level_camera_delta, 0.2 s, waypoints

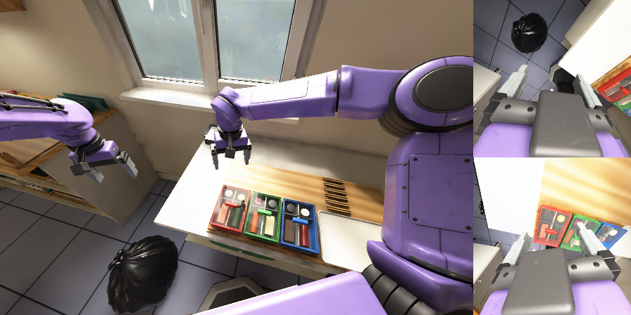R -17 409 360, 0 100 0, 98 0 20, 94. L -388 412 306, 0 100 0, 98 0 21, 94. Base. Camera 636, 0 73 68, 100 0 0

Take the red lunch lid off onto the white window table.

R500500500500500500500 L500500500500500500500 B510499430
